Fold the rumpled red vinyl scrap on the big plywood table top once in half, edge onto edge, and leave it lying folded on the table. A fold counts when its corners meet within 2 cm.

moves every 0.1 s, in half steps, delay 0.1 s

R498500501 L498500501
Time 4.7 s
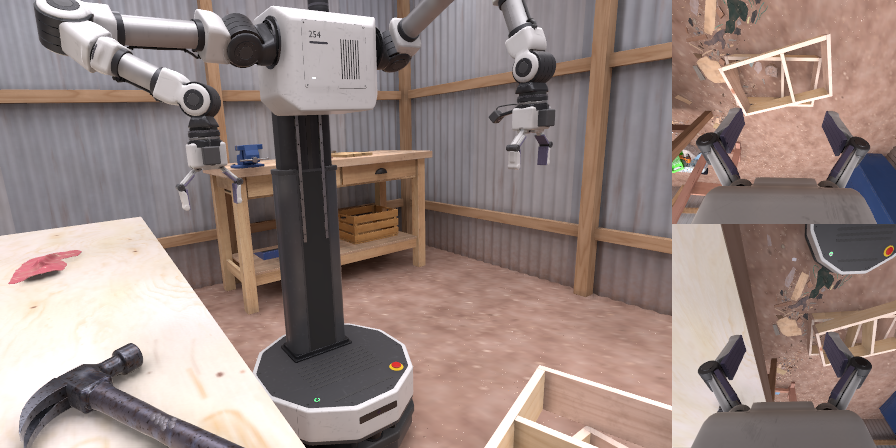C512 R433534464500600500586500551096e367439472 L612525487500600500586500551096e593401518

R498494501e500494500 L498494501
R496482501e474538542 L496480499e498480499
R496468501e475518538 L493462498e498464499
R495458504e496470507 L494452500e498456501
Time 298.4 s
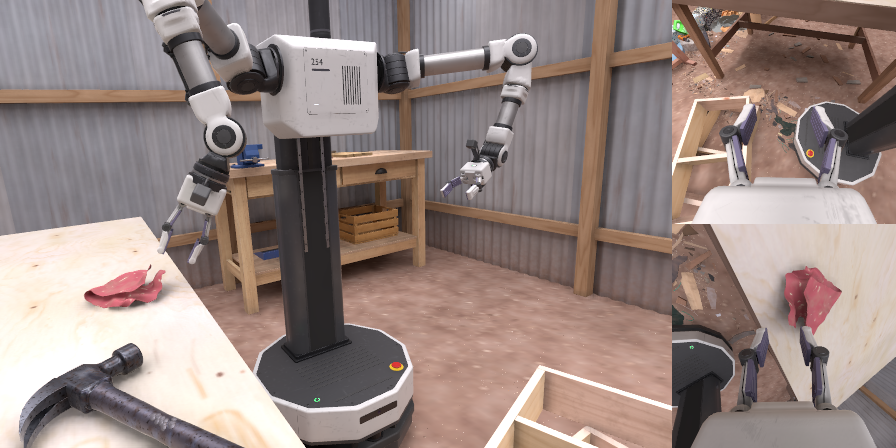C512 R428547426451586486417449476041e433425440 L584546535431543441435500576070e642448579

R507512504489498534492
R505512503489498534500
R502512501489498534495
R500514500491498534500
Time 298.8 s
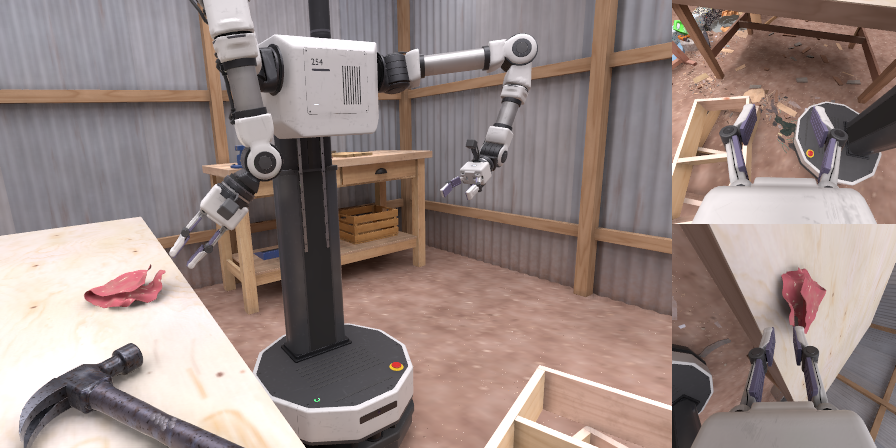C512 R430549426431569479434428480024e458434438 L584545535431543441435500576070e642448580

R496514499489498534500
R493512498489498534500
R491512496489498534500
R489510497489498534500
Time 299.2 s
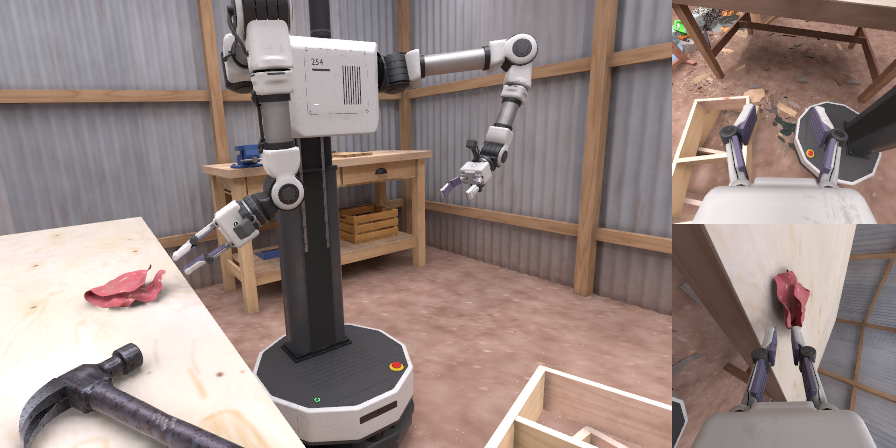C512 R430552426416547473455412486019e472448440 L584545535431543441435500576070e642447580

R487508497488498532500
R478508494493498521500
R471508492
R469506492
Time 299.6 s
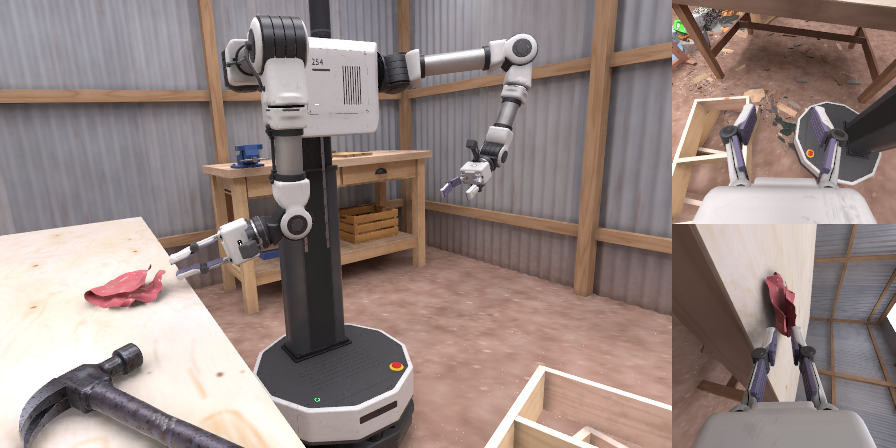C512 R427554425408526470475403492019e476461441 L584545535431543441435500576070e642447580

R475506492
R484504496
hold
R498500501
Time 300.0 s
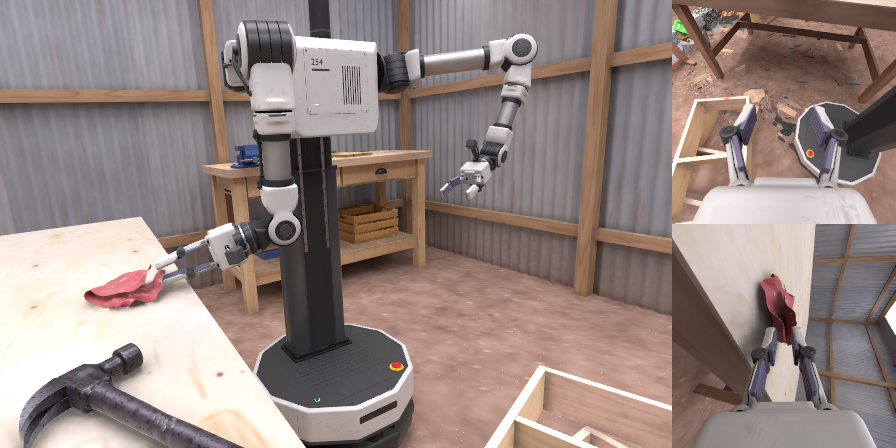C512 R423555423408526469476403492019e472463440 L584545535431543441435500576070e642448580

hold
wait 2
R494502500
R492502500500498500481
R492500500
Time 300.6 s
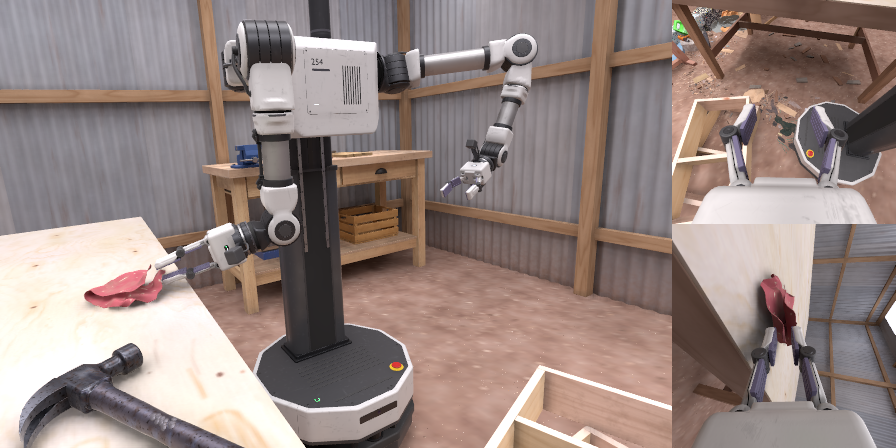C512 R422555423408526469476403492019e471463439 L584545535431543441435500576070e642448579

hold
hold
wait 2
R498502501
R505506503
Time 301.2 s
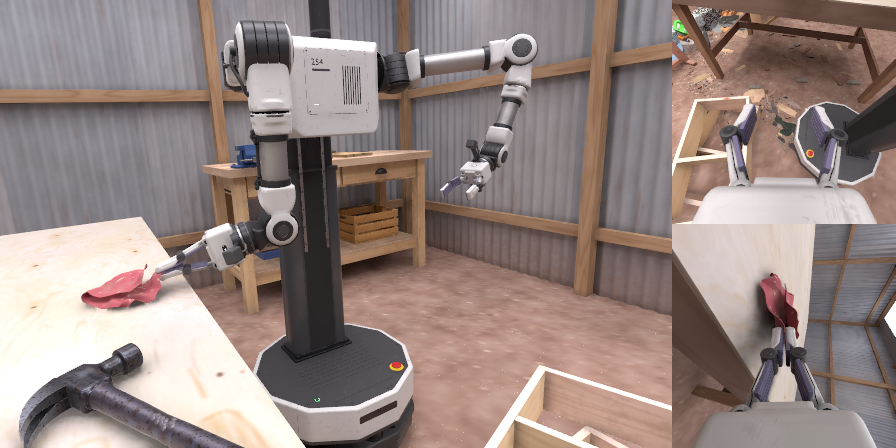C512 R422555423409526468476403492001e471463439 L584545535431543441435500576070e642448579

R514510506
R519512507501500496500
R519512507502500491500
R516512506504502484500
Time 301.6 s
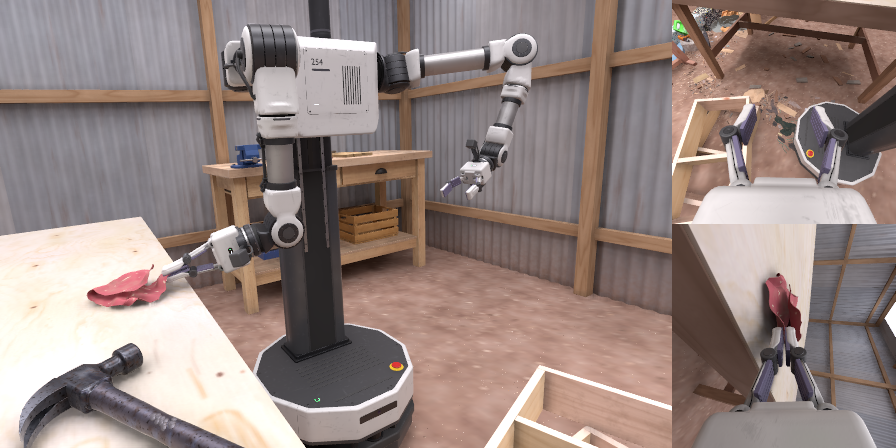C512 R424557424409526468475404491001e474464440 L584545535431543441435500576070e642448579

R514512505507500479500
R507508504510500475500
R503506503511500472500
R501504502507500479500
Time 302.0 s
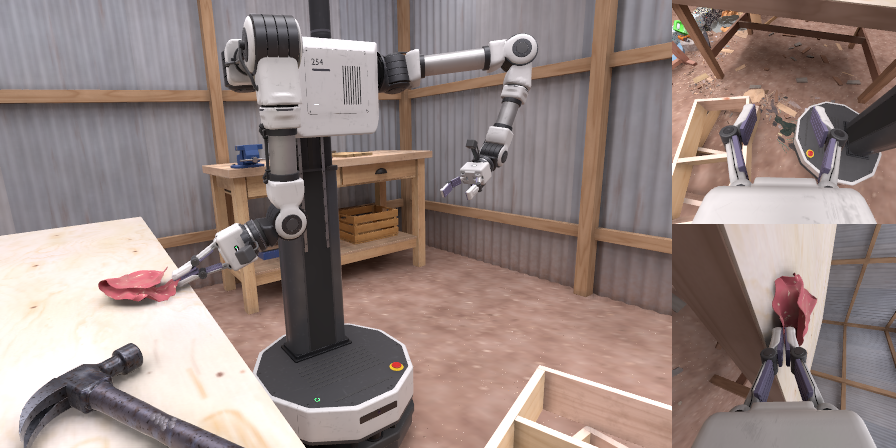C512 R428559425413540470462408487001e474459440 L584545535431543441435500576070e642448579

hold
hold
hold
hold
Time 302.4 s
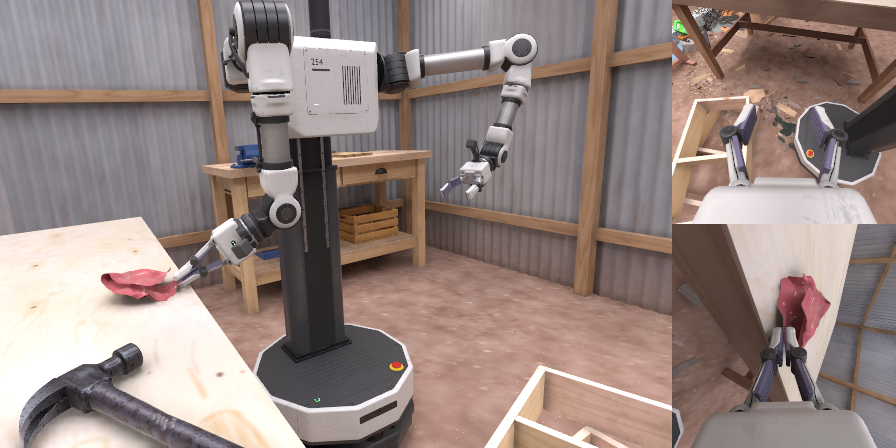C512 R428559425417548471454413485001e471455439 L584545535431543441435500576070e642448579

R498498501506502486500
R498496501511502472500
R498496501513500463500
R498498501512500461500
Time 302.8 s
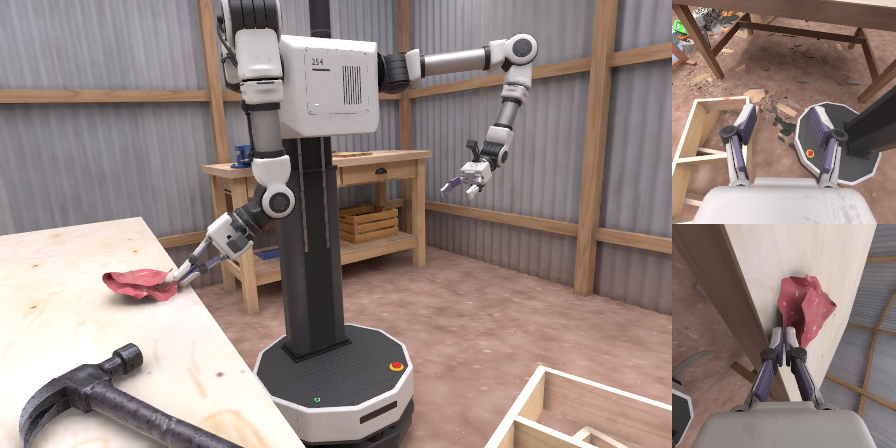C512 R428559425424560475443420481001e467450438 L584545535431543441435500576070e642448579

R496500501513502463500
R496500499513500463500
R496500499513500463500
R496500499512500461500
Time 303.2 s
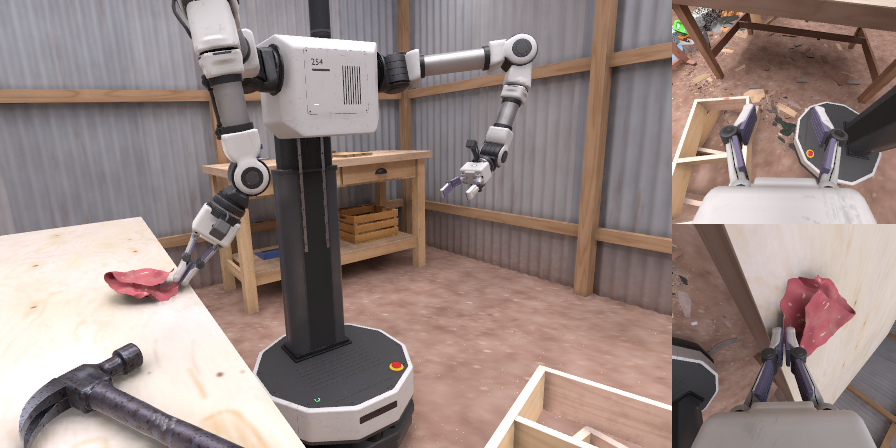C512 R428559425444580481424441474001e450439436 L584545535431543441435500576070e642448579

R494502500512500461500
R494502500513500463500
R494500500513500463500
R493502498513500463500
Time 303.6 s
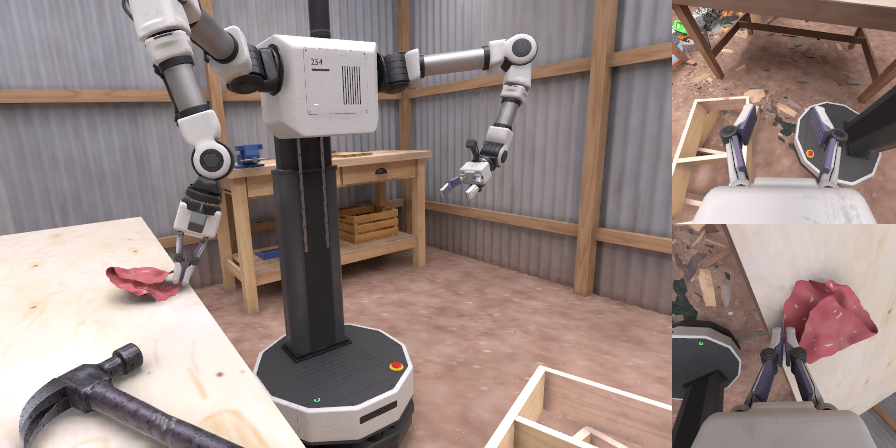C512 R428559425468594490411467469001e426433439 L584545535431543441435500576070e642448579

R491504498513500463500
R491504498513500463500
R492504500513500463500
R491506498513500463500
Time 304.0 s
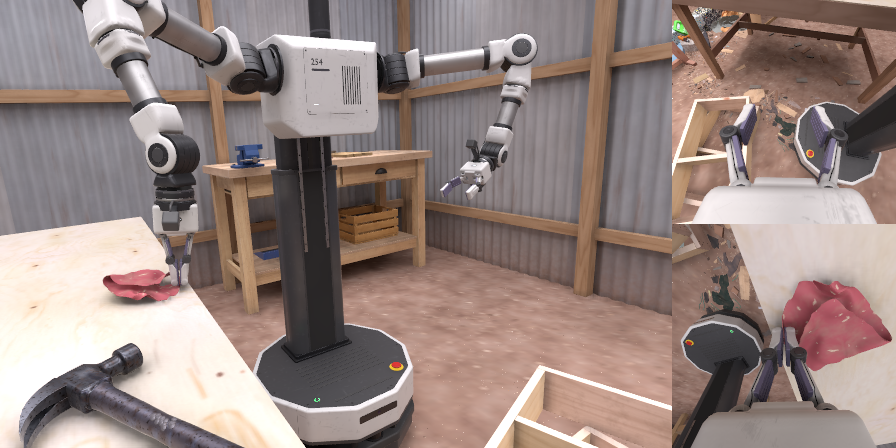C512 R426559424495600499406495468001e404434445 L584545535431543441435500576070e642448579

R491506498513500463500
R492506500513500463500
R492506500513500465500
R494504500510500470500
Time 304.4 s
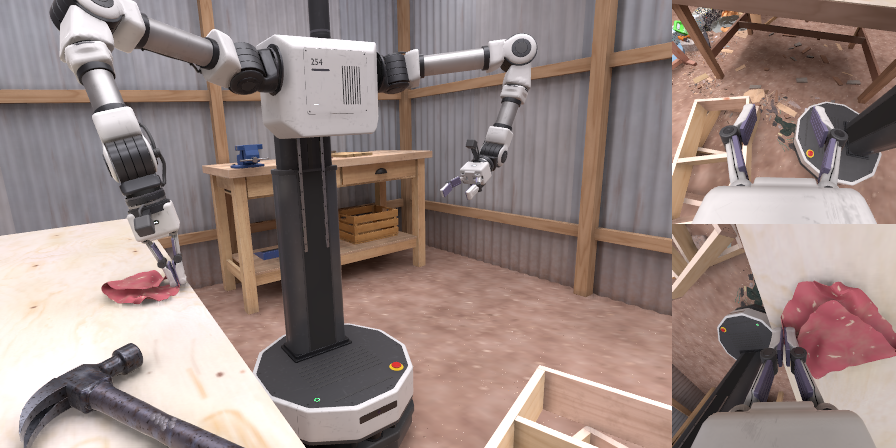C512 R425559424522597508408523468001e389439453 L584545535431543441435500576070e642448579

R496504499507500481500
hold
hold
hold
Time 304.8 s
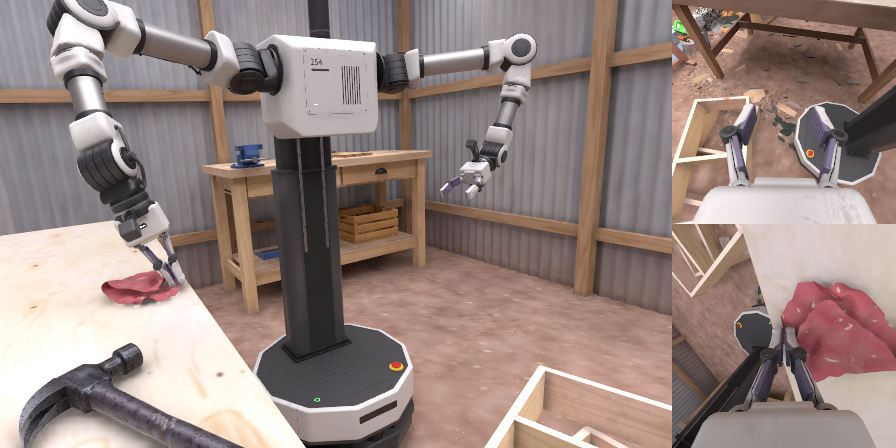C512 R425559424533594511411535469001e386442454 L584545535431543441435500576070e642448579

R499502504498502509500
R501496504495502520500
R501494504493500527500
R501492504492500529500
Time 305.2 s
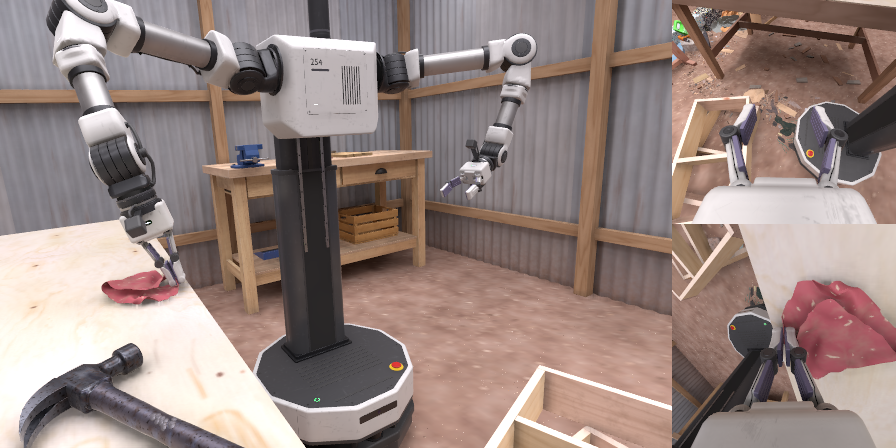C512 R425558424524597508408525469001e386441455 L584545535431543441435500576070e642448579

R491488498490500532500
R479486493490500532500
R466486489490500532500
R457488487488500532500
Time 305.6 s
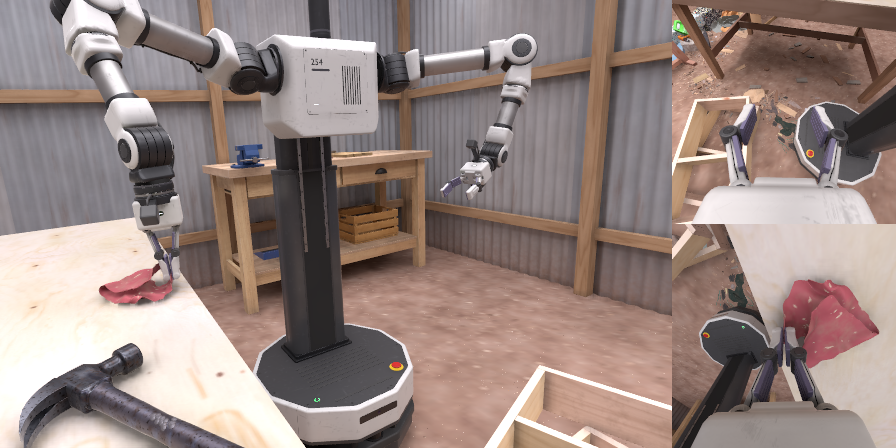C512 R423555423501600501405502468001e390436453 L584545535431543441435500576070e642448579

R452488484489500534500
R450490483489500534500
R452496484489500534500
R455498486489500534500
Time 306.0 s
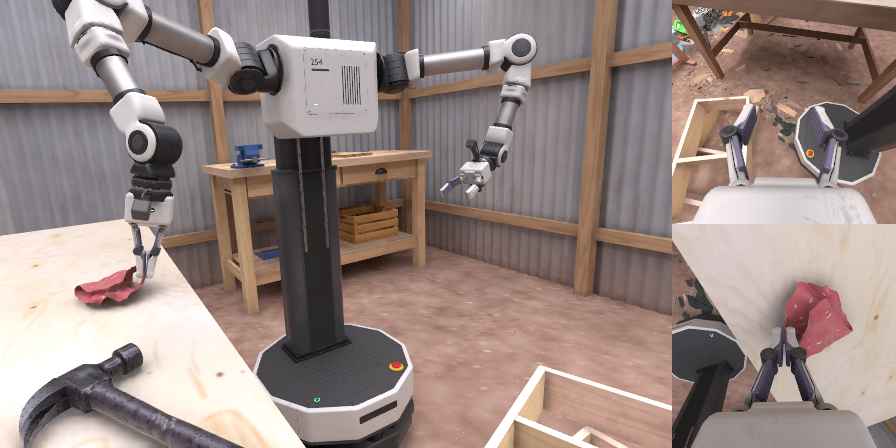C512 R413553420477597492408476469001e392434452 L584545535431543441435500576070e642448579

R466500491491500534500
R480502495490500530500
R491502498493500519500
R496500499498500507500
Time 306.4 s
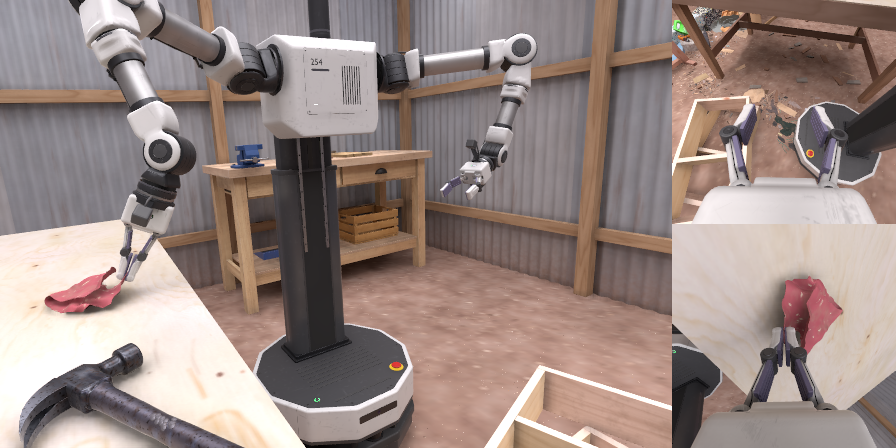C512 R407553418457589485416454472001e402434446 L584545535431543441435500576070e642448579

R496500501501500502500
hold
R496502501500500500510
R498506501499498502508
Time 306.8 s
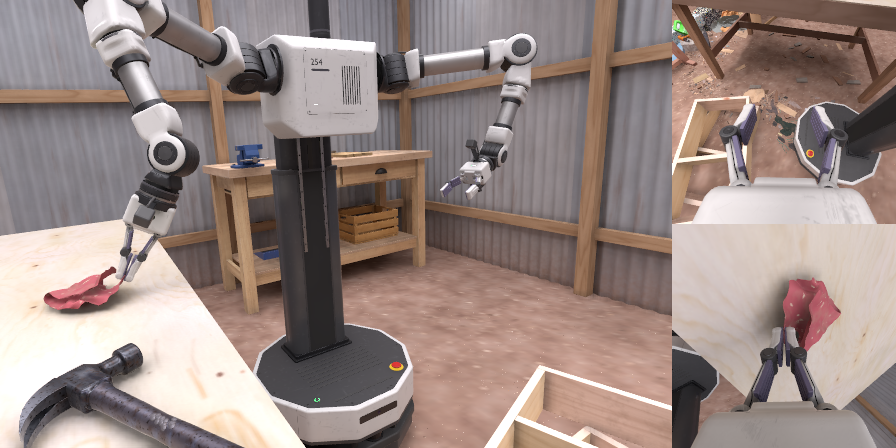C512 R407553418455588485416453472001e405434445 L584545535431543441435500576070e642448579

R500508500498498507500
R505502503498500509500
R509494504498500507506
R512486507
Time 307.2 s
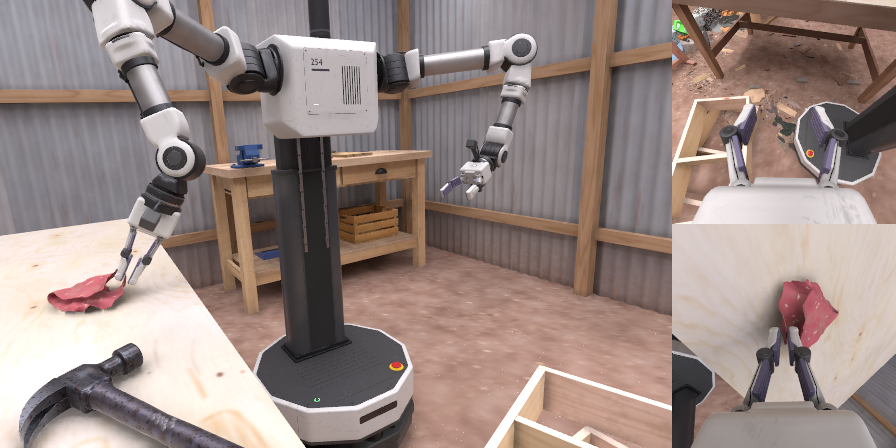C512 R408553418451585483419448472010e409434443 L584545535431543441435500576070e642448579

R514480506501500502504
R518474499500500500500
R521472492501500496513
R519476484
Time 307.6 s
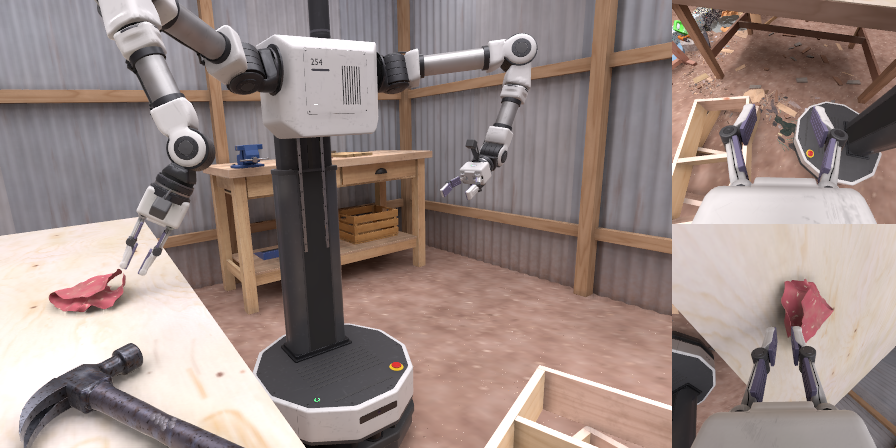C512 R412548418450585483420447472022e412431443 L584545535431543441435500576070e642448579

R514482482501500496526
R508492483
R503498487501500498527
R500500492
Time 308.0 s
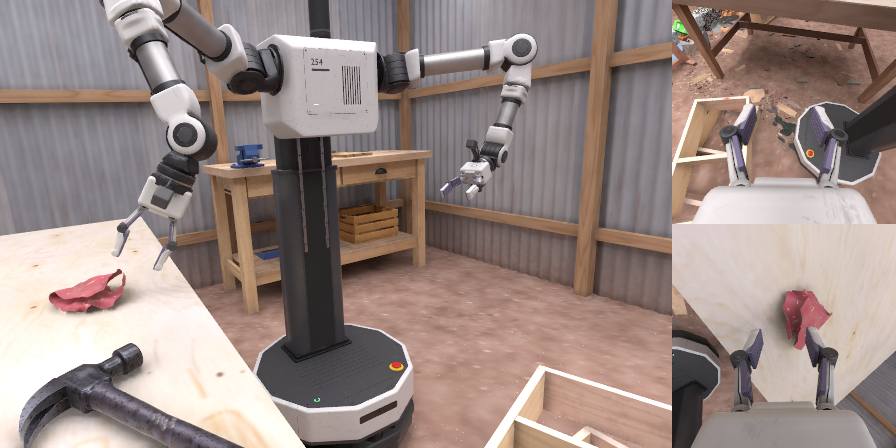C512 R415545415452586484418450472059e414427443 L584545535431543441435500576070e642448579

R498500499500500500500
hold
hold
hold
R495498495502500491500
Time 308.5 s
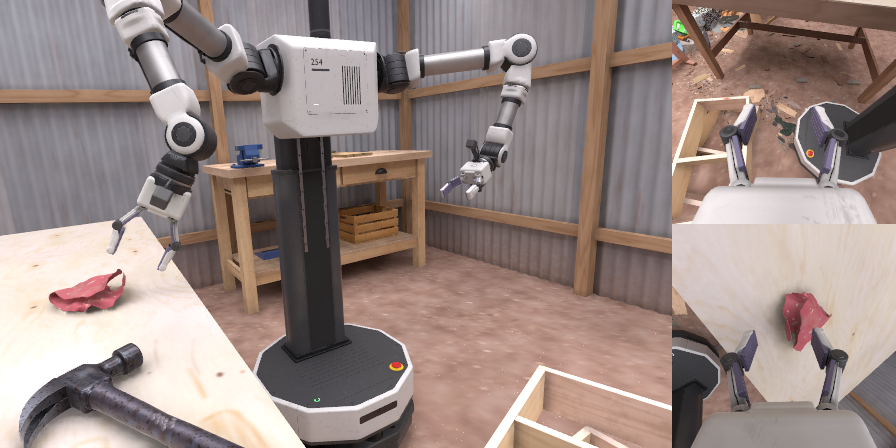C512 R415545414452586484418450472070e414427443 L584545535431543441435500576070e642448579

R487494491505502482505
R469492479508502475500
R454492467510500470507
R442496456510500468500
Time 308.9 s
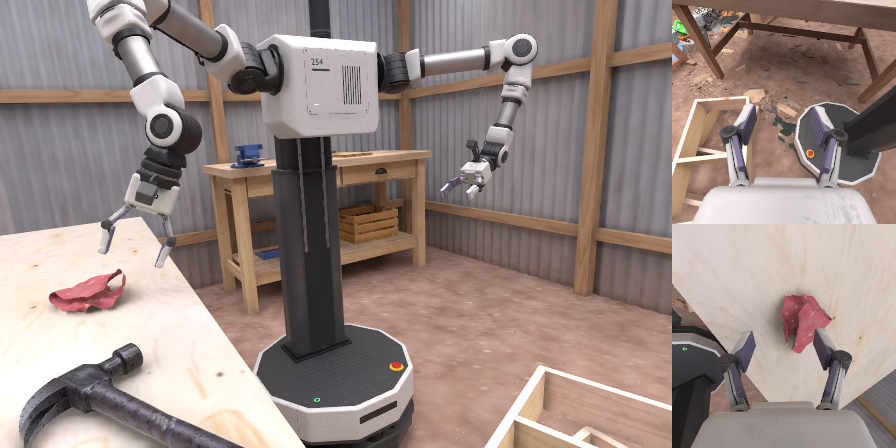C512 R412544412462592487413460471075e402428448 L584545535431543441435500576070e642448579

R437500451510500468503
R439508451510500470500
R444518455510498470503
R455526465510498470500
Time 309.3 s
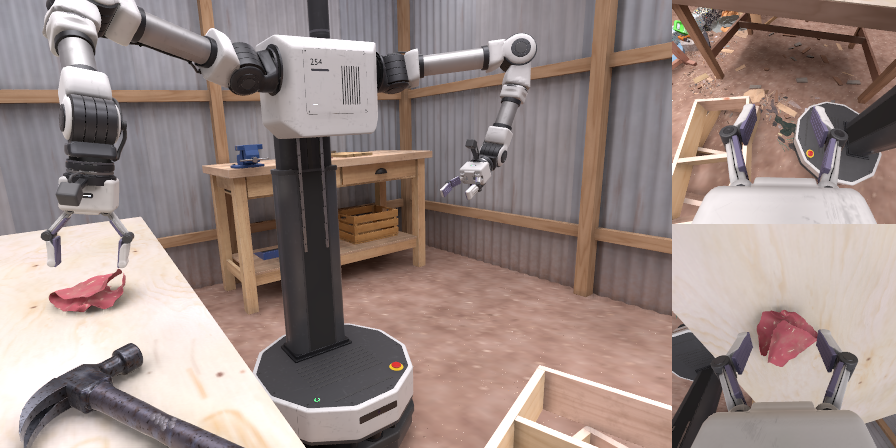C512 R400544402486599496406485469082e387435455 L584545535431543441435500576070e642448580

R468526476509500473500
R484516486503500482500
hold
hold
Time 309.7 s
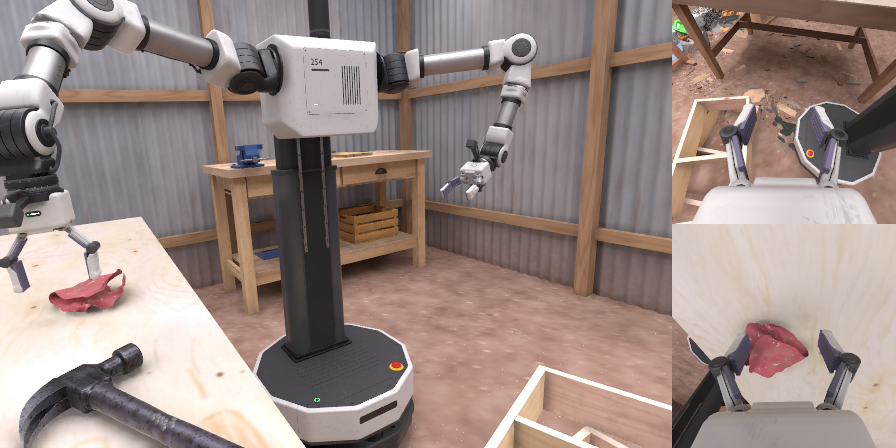C512 R393549396505600502405505468085e390441452 L584545535431543441435500576070e642448579

hold
R499496498500508500480
R503490497501518502460
R510488499499526502460
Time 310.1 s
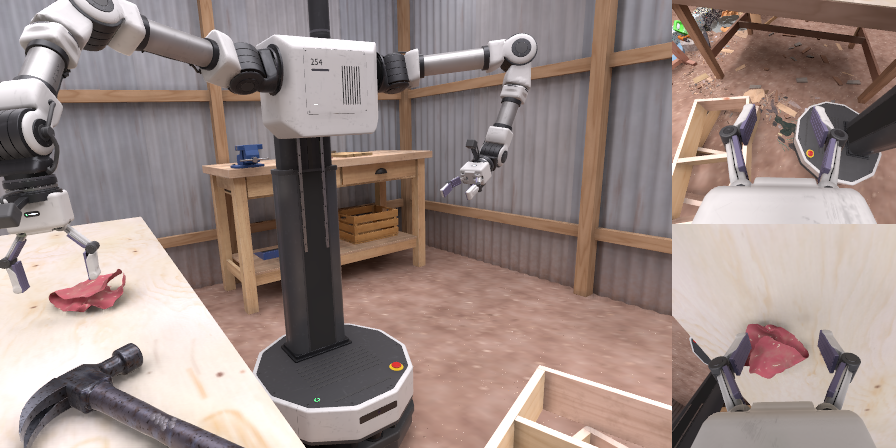C512 R393548396505600502405505470084e389441452 L584545535431543441435500576070e642448579

R519490501499530502460
R524496504500532500460
R528500505500534500470
R530502510501534502500
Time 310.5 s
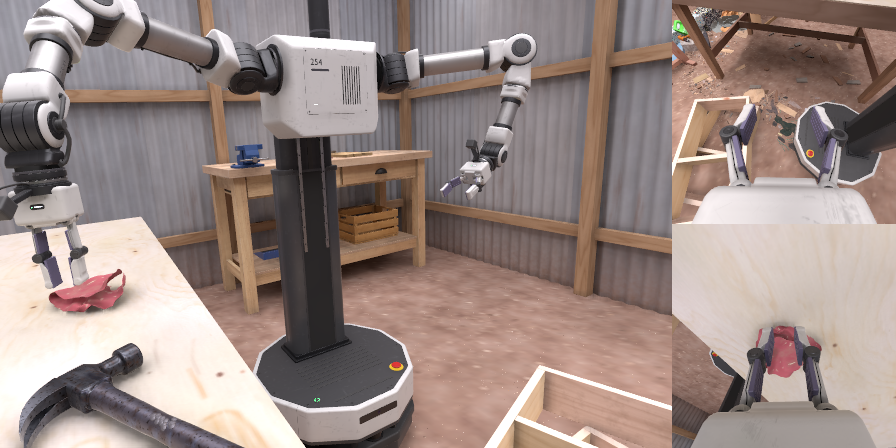C512 R397546396504600500400504492018e390438452 L584545535431543441435500576070e642448579

R527502515501534502500
R524508520501534502500
R520518521500532500500
R514528519500524500500
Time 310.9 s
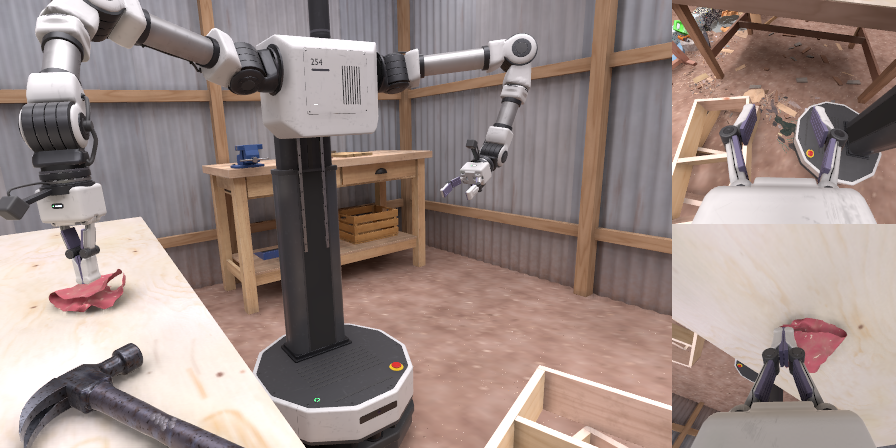C512 R403547399502600500402502518000e391437452 L584545535431543441435500576070e642448579

R507536519501516502500
R500540521501508502500
R495538518501502502500
R494522510
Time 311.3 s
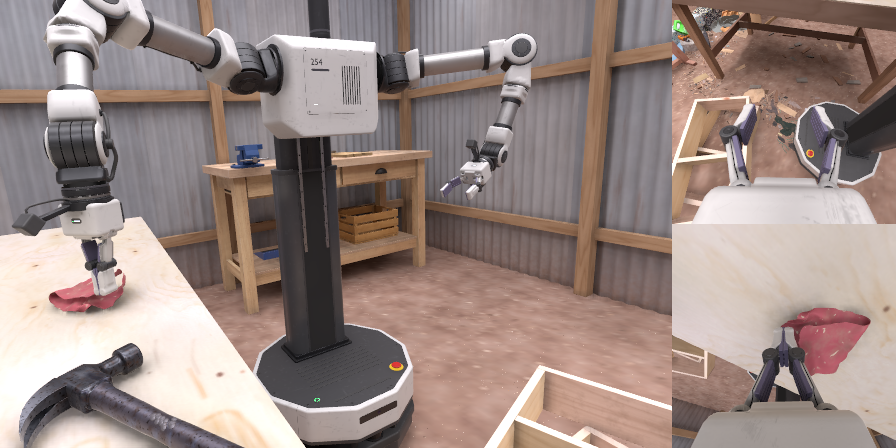C512 R406554403500600500405500531000e393439450 L584545535431543441435500576070e642448579

R495508505500500500500
hold
R498500501
hold
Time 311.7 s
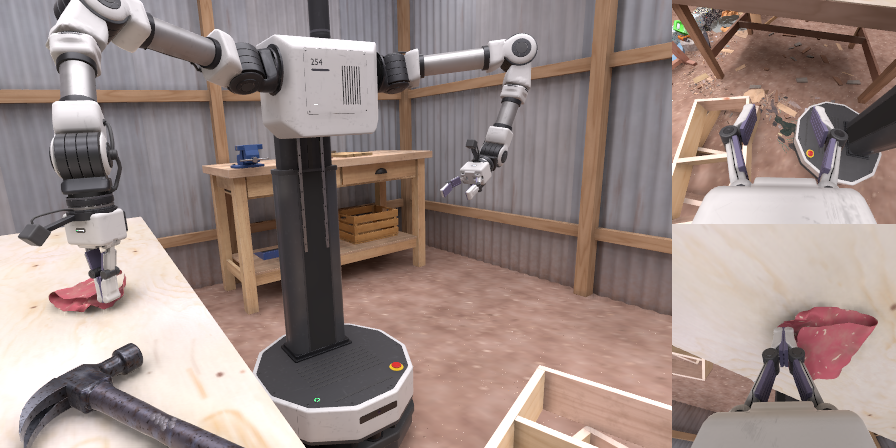C512 R405557405500600500405500531000e394440450 L584545535431543441435500576070e642448579

R498502499
R498504501
R498504501
hold
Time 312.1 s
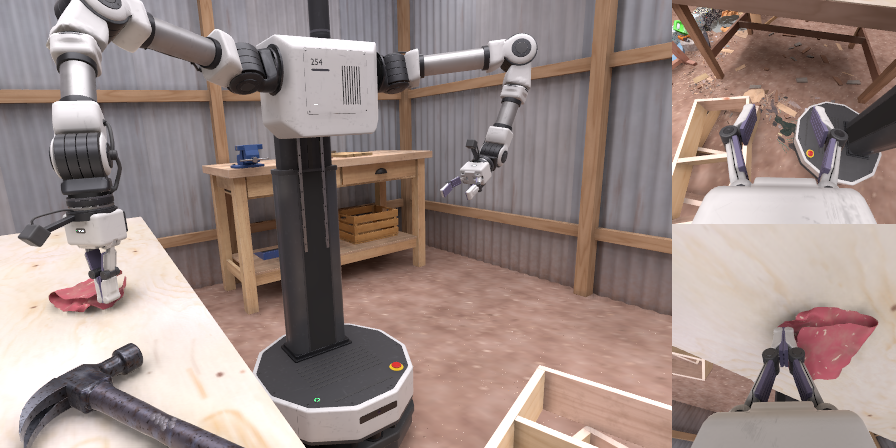C512 R405557404500600500405500531000e394440449 L584545535431543441435500576070e642448579

R498502501
R498504501
hold
R496504501
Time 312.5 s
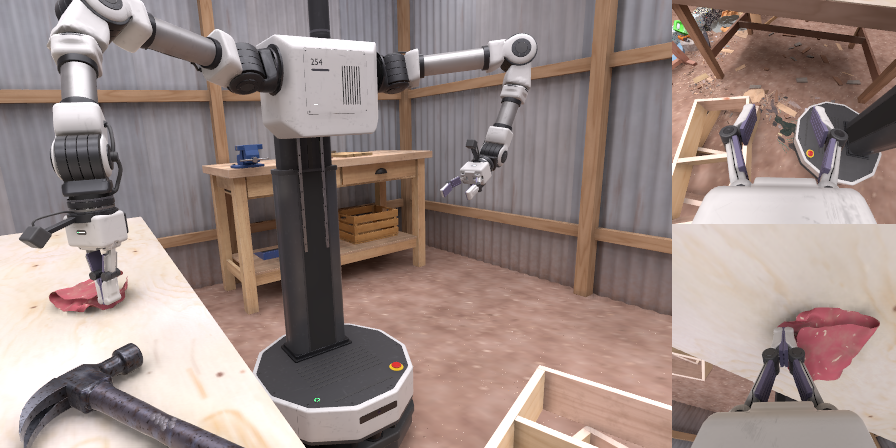C512 R405558405500600500405500531000e395440449 L584545535431543441435500576070e642448579

R496504501500492500500
R498504499500480500500
R498502499500470500500
R498502501500466500500
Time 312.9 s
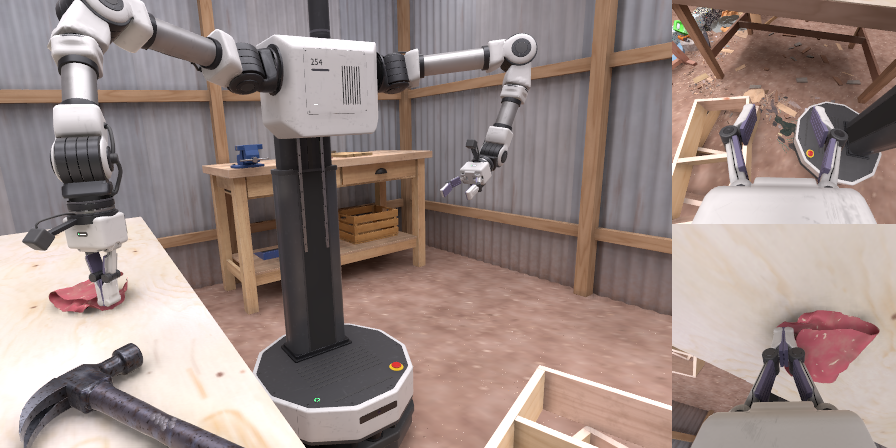C512 R405559404500600500402500521000e395440449 L584545535431543441435500576070e642448579

R501504502499464498500
R501504502499462498500
R502502501500462500500
R507502502500462500500
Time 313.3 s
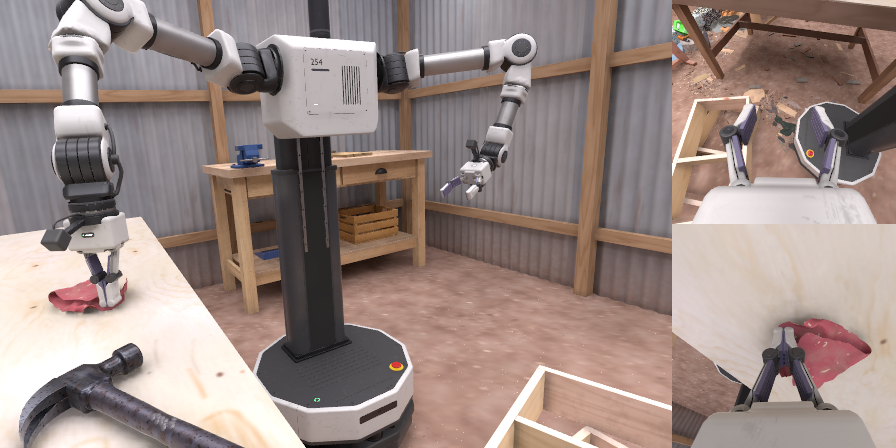C512 R406559405500600500400500493000e395441448 L584545535431543441435500576070e642448579

R511502503500464500500
R514504505500464500500
R516504504500462500500
R516502506499462498500
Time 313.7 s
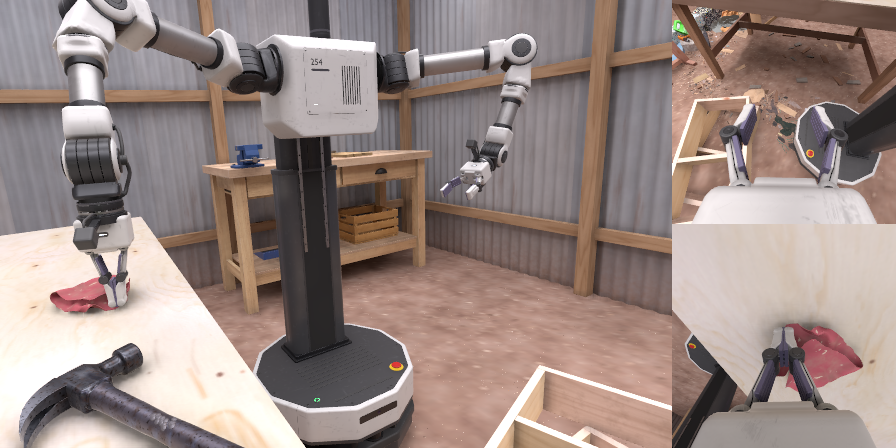C512 R409559405499600500406499466000e397440447 L584545535431543441435500576070e642448579

R518502505499464498500
R521502507500464500500
R523504508500464500500
R524504506500462500500
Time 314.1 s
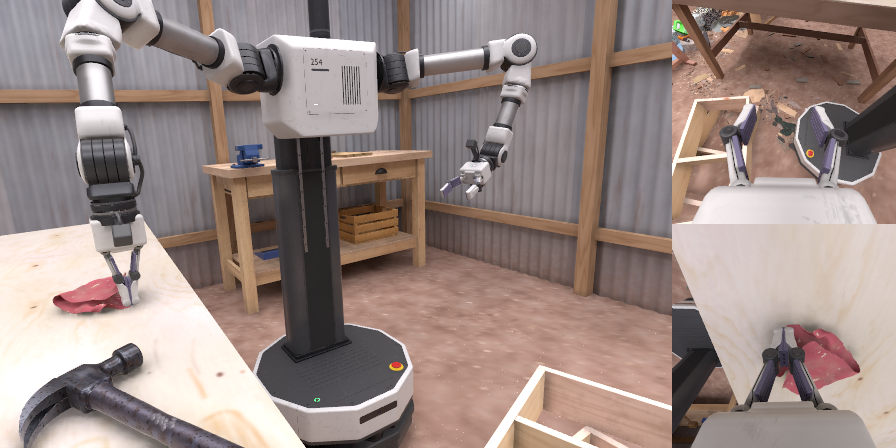C512 R413560407499600500419499441000e400439446 L584545535431543441435500576070e642448579

R524502506499462498500
R527502507501464498500
R527502509502464499500
R527502509500462500500
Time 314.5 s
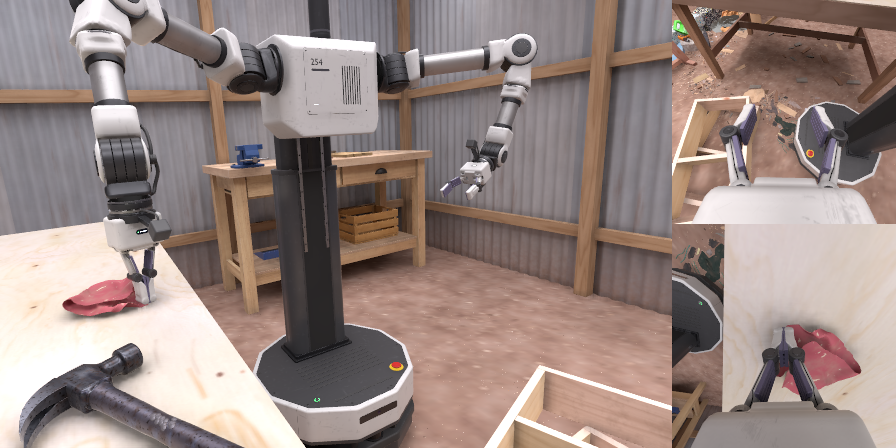C512 R419560408500600500439500421000e404438444 L584545535431543441435500576070e642448579

R527502507499462498500
R525502508499462498500
R523502508499464498500
R525502508501464498500
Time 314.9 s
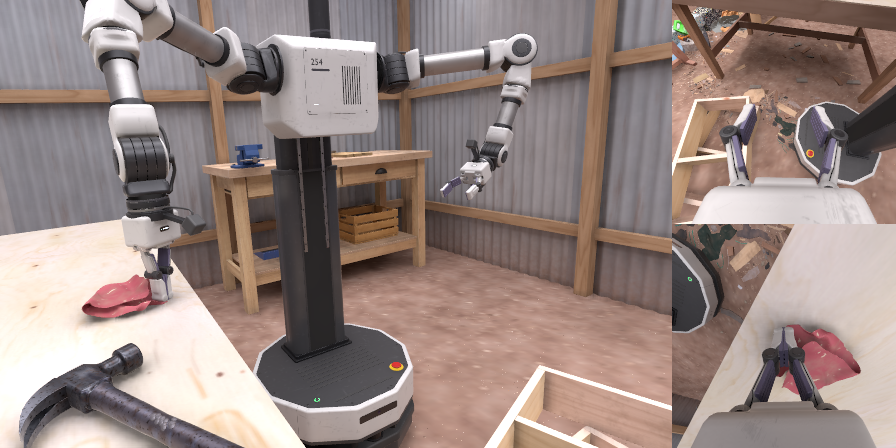C512 R426560410500600500465499406000e409437443 L584545535431543441435500576070e642448579

R524504506502464499500
R522502506500464500500
R521502507499462498500
R516502506499462498500
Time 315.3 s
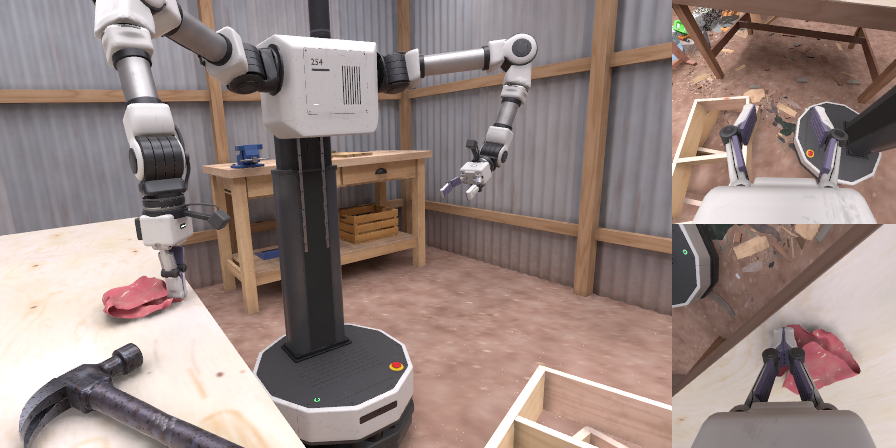C512 R431560411500600500492500400000e414435441 L584545535431543441435500576070e642448579

R516502506500464500500
R514502505500464500500
R512502505502464499500
R509502504501462498500
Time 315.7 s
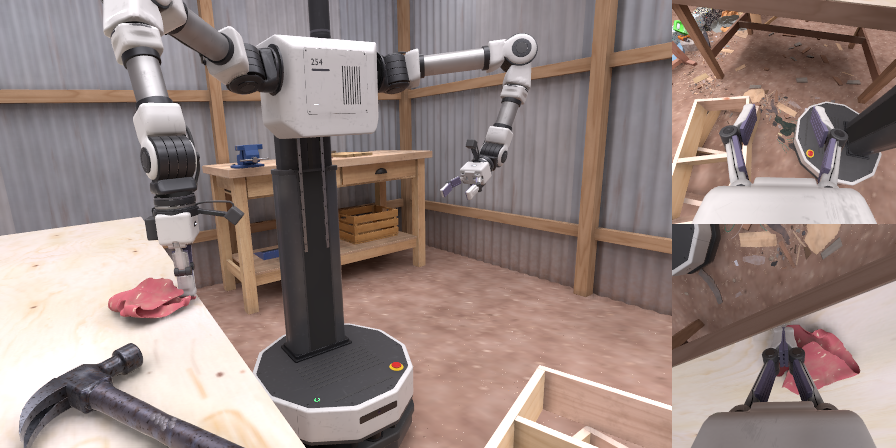C512 R435560412499600500520500402000e418435440 L584545535431543441435500576070e642448579

R505502503499462498500
R501502502500466500500
R500502500500478500500
hold
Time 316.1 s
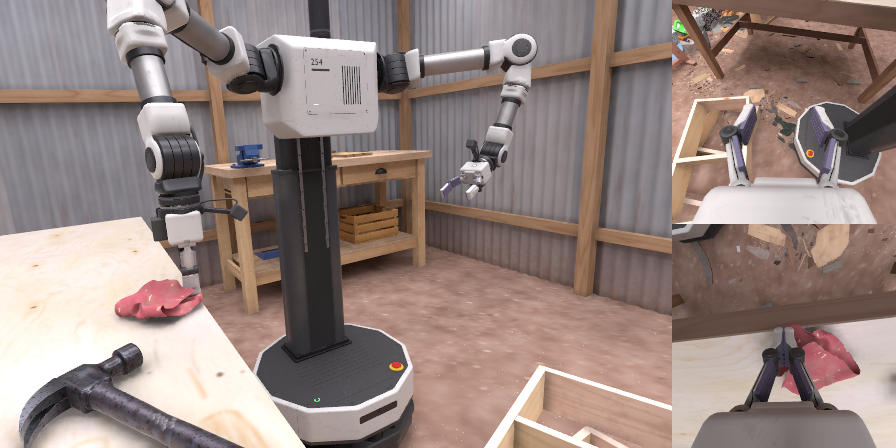C512 R436560412499600500545500411000e419434440 L584545535431543441435500576070e642448579

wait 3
R498504501
R498504501500494500500
R498504501502486499500
R496502501501478498500
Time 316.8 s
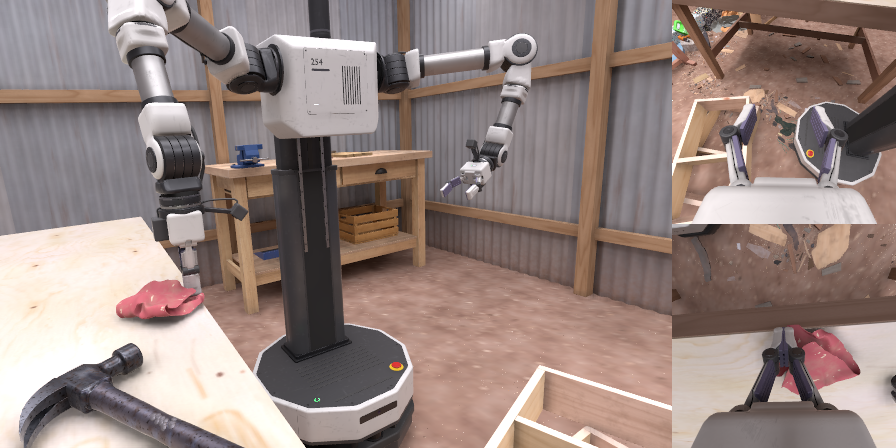C512 R437560412499600500548500412000e420434440 L584545535431543441435500576070e642448579

R496504501499474498500
R498504499500472500500
R498504499500470500500
R498502501500470500500
